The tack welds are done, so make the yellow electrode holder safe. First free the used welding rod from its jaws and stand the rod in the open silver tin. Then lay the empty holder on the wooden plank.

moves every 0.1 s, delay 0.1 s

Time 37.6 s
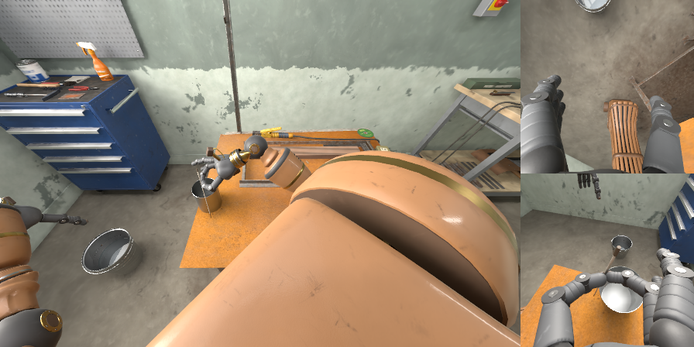C548 R447620347416551480472491596000t500490628i523578645m500505632r477578645e564626321 L342631302500600500570500571126t500576645i523426647m500426647r477426647e400601245

R501497499i500501499m500493495r500501499
R501495499t500502499i500502499r500502499
R501492499i500503498r500504498
R501487498i500504498r500504498
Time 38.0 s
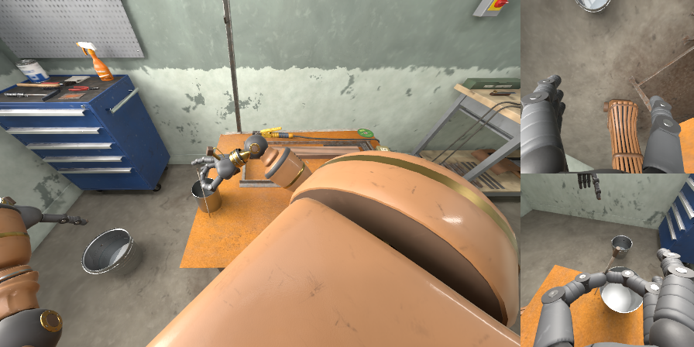C548 R448618347416551480472491596000t500490628i523579644m500505632r477579644e565625322 L342631302500600500570500571126t500576645i523426647m500426647r477426647e400601245

R500483498i500504498m500494495r500504498
R500477499t500502499i500504499
R501472499
R501468499t500502500i500502499r500502499
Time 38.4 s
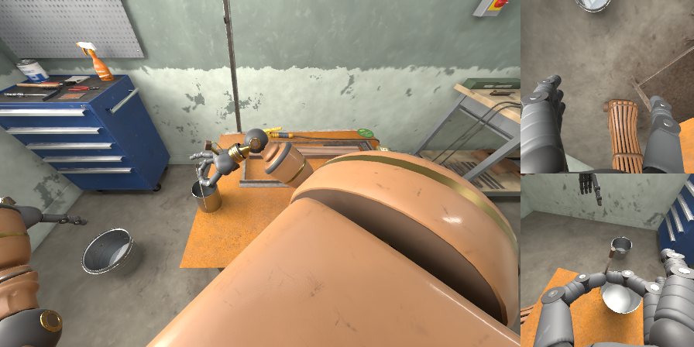C548 R448610346416551481472491596000t500489628i523584642m500505631r477583642e565621327 L342631302500600500570500571126t500576645i523426647m500426647r477426647e400601245

R500467500r500502499
R499468501i500501499r500502499
R499468502
R499471503500500501500
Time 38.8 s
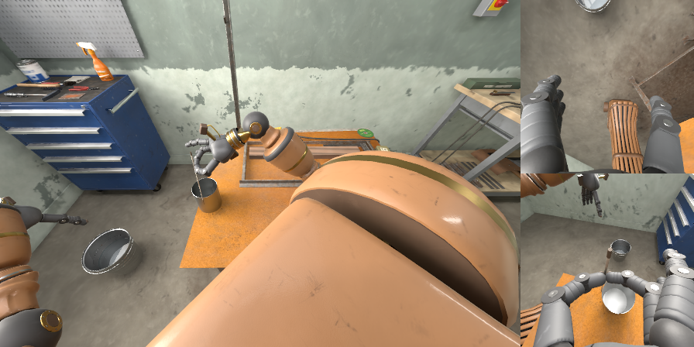C548 R448594347416551481472491596000t500489629i523585641m500505631r477585642e561616335 L342631302500600500570500571126t500576645i523426647m500426647r477426647e400601245

R498476505
R497484509
R495491512
R494496514
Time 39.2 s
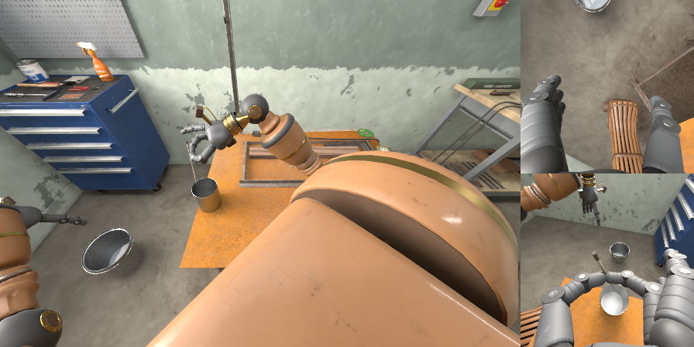C548 R447587350416551481472491596000t500489630i523586641m500504630r477585641e556613339 L342630302500600500570500571126t500576645i523426647m500426647r477426647e400601245

R495499515t500503498m500496498r500501499
R496500513
R496500511
R497500508
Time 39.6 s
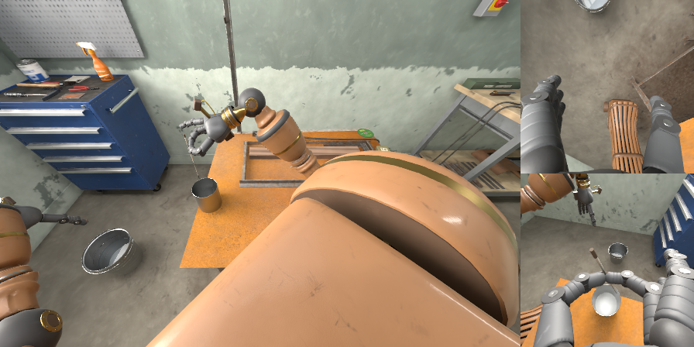C548 R444587356416550480472491596000t500489630i523586641m500505630r477586641e551614340 L342631302500600500570500571126t500576645i523426647m500426647r477426647e400601245

R498499504
hold
hold
hold
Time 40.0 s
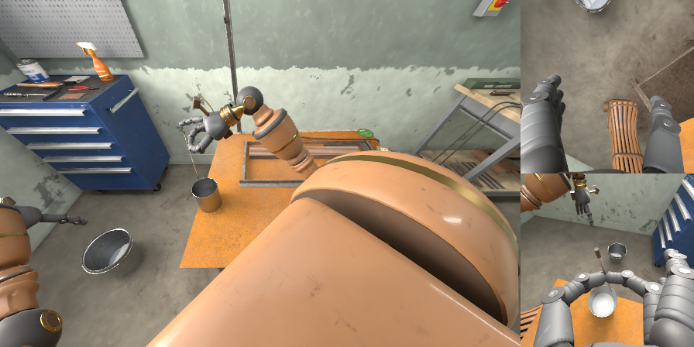C548 R444587358416551481472491596000t500489629i523586641m500505631r477586641e550614340 L342631302500600500570500571126t500576645i523426647m500426647r477426647e400601245

R501500499
R502501498
R504502495
R506505493500500499500
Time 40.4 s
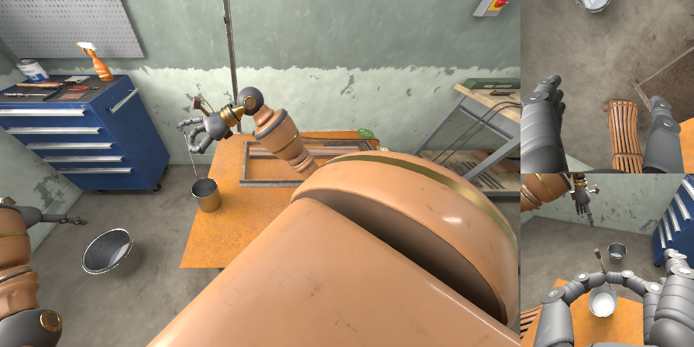C548 R444587357416550481472491596000t500489629i523586641m500505631r477586641e552614340 L342631302500600500570500571126t500576645i523426647m500426647r477426647e400601245

R504510493501500498500
R501516494501500497500
R496522495501500496500
R492526496501501495500
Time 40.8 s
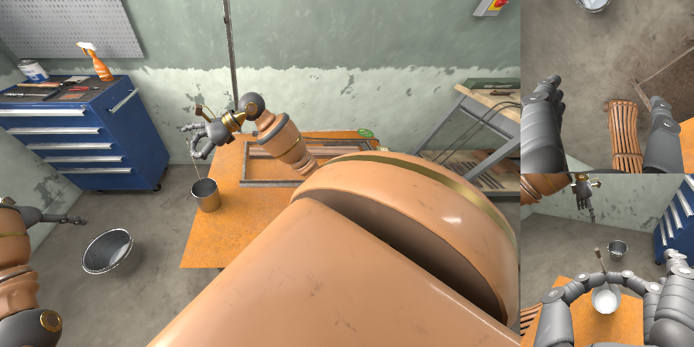C548 R445593354418554481472491596000t500489629i523586641m500505631r477586641e552617337 L342630302500600500570500571126t500576645i523426647m500426647r477426647e400601245

R489526497501501494500
R488526497502500494500
R487526496502500495500t500504497
R485525495502501495500m500496498r500499501
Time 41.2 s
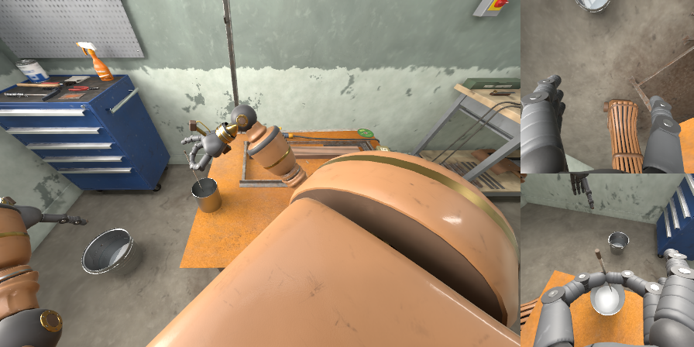C548 R440605353422560483472491596000t500489629i523586641m500505631r477586641e540626328 L342631302500600500570500571126t500576645i523426647m500426647r477426647e400601245

R485522495502501495500r500500501
R485520494501500496500i500499500r500499501
R486517494501500496500i500498501r500498501
R487515493i500499500r500499500
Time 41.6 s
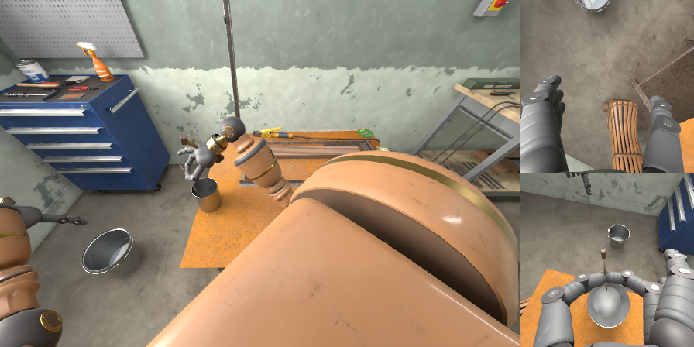C548 R434615351426565484472491596000t500489629i523585641m500505631r477586641e528631319 L342631302500600500570500571126t500576645i523426647m500426647r477426647e400601245

R488512493501501498500i500501500
R490511494
R492510495r500501500
R494510496
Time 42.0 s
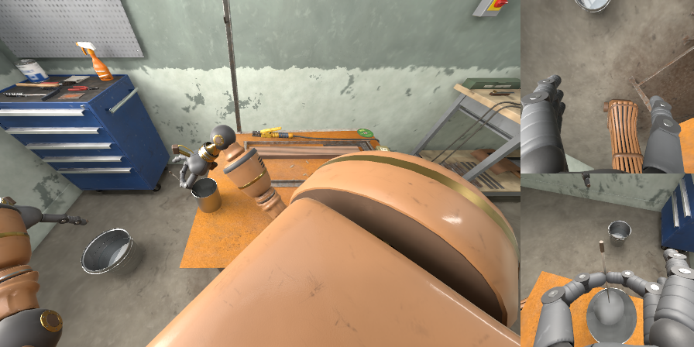C548 R429620348428568486473491596000t500489629i523586641m500505631r477585641e522634312 L342631302500600500570500571126t500576645i523426647m500426647r477426647e400601245

R495510498r500501500
R496508498
R498505499
R500502500
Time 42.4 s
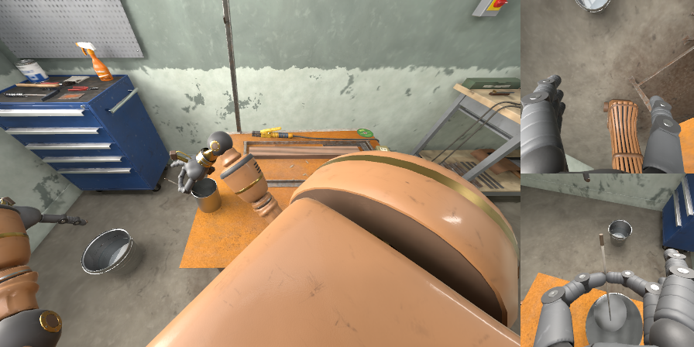C548 R427624347428568485472491596000t500489629i523586642m500505631r477586641e521635309 L342631301500600500570500571126t500576645i523426647m500426647r477426647e400601245

R501501500
hold
hold
hold
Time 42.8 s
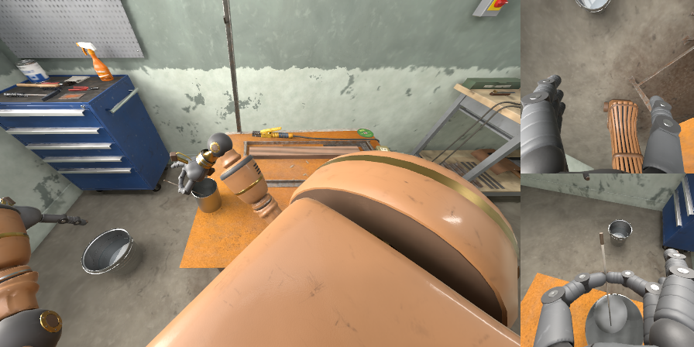C548 R427625347428567486472491596000t500489629i523586642m500505631r477586641e521635309 L342631301500600500570500571126t500576645i523426647m500426647r477426647e400601245

Rt500502499m500498499
Rt500500501m500499500
Rt500498500m500502500
Rt500497500i500501499m500504500r500501499
Rt500489500i500509494m500513500r500508494
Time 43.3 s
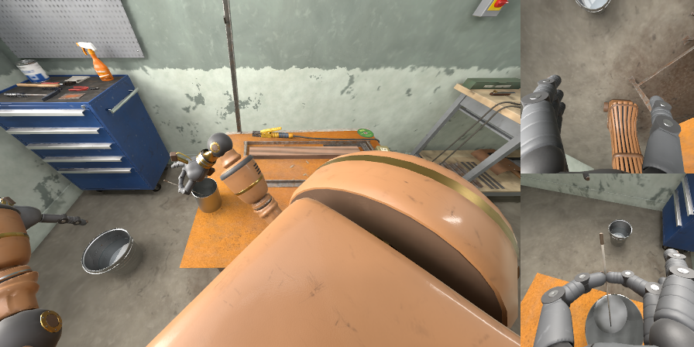C548 R427625347428567486472491596001t500488629i523586641m500507631r477586641e521635309 L342631301500600500570500571126t500576645i523426647m500426647r477426647e400601245

Rt500488501i500513491m500515500r500512492
Rt500491500i500512491r500511492
Ri500509493r500509493
Rm500502499
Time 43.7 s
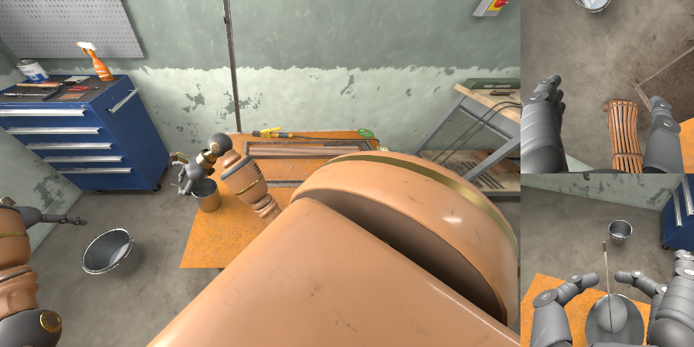C548 R427625347428567486472491596025t500478629i523599632m500521631r477598633e521635309 L342631301500600500570500571126t500576645i523426647m500426647r477426647e400601245

Ri500504497r500504497
hold
Rr500501499
R502499500
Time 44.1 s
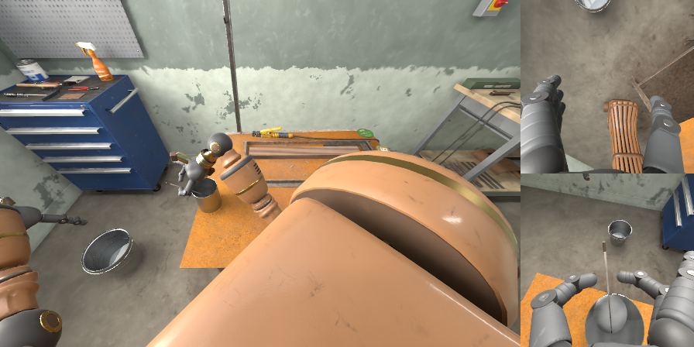C548 R427625347428568486472491596026t500477629i523603629m500521630r477603629e521635309 L342631301500600500570500571126t500576645i523426647m500426647r477426647e400601244

R503497500 L501499500
R505495500r500502498
R507493501 L500500501
R510490503 L500500501
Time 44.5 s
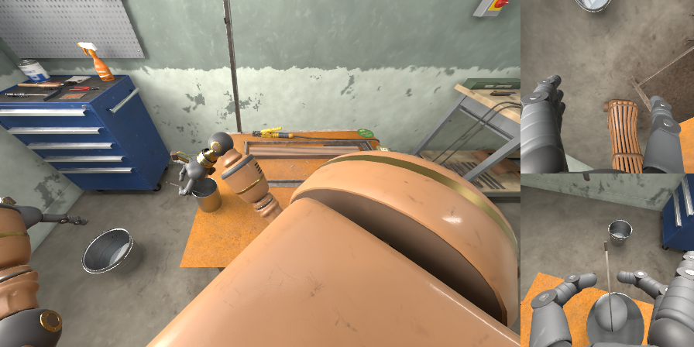C548 R428623348428568486473491596027t500477629i523603629m500521630r477600631e523635311 L342631302500600500570500571126t500576645i523426647m500426647r477426647e400601245

R513485503
R514482502
R513480502r500503497
R509483501
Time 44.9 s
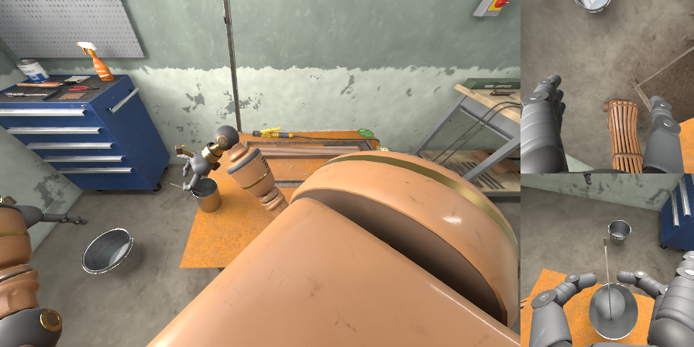C548 R434617349428568486473491596027t500477629i523603629m500521630r477600631e528632318 L342630302500600500570500571126t500576645i523426647m500426647r477426647e400601245

R506489501
R503494500
R501497500
hold
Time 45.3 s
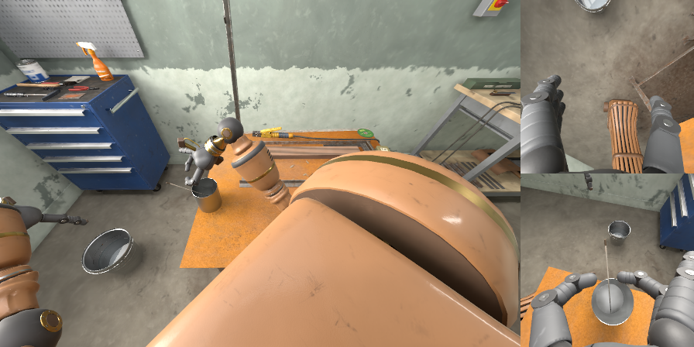C548 R436613349428568486473491596027t500477629i523603629m500521630r477600631e530631320 L342631302500600500570500571126t500576645i523426647m500426647r477426647e400601245

hold
Rm500500501
Rt500495506i500496503m500506506r500499500
Rt500481515i500488509m500522515r500492506
Rt500462517i500481513m500541516r500483511
Rt500457510i500477513m500545509r500479511
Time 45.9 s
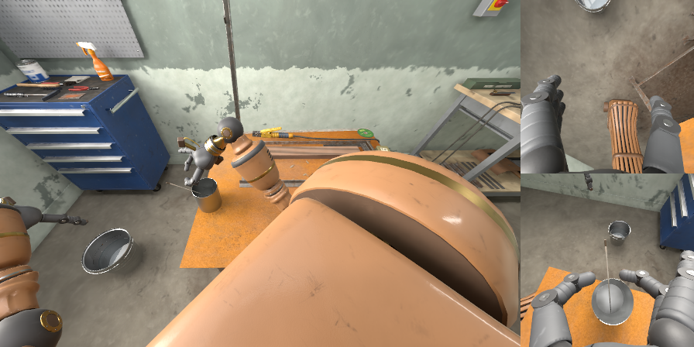C548 R436613349428567486473491596050t500467639i523595635m500534642r477593637e530631320 L342631302500600500570500571126t500576645i523426647m500426647r477426647e400601245

Rt500468503i500482509
Rt500482499i500489505
Rt500489498m500505499r500498500
hold
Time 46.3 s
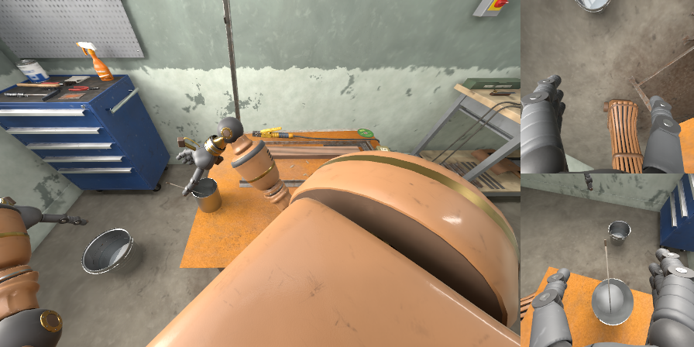C548 R436613349428567486473491596126t500429646i523575646m500573647r477574646e530631320 L342631302500600500570500571126t500576645i523426647m500426647r477426647e400601245

R501500501t500502499i500495500m500496499r500495500
R501501504501501500500t500511500i500487500m500488500r500488500
R501503509501503499500t500511500i500488500m500488500r500488500
R503506520503506497500t500510500i500489500m500489500r500489500
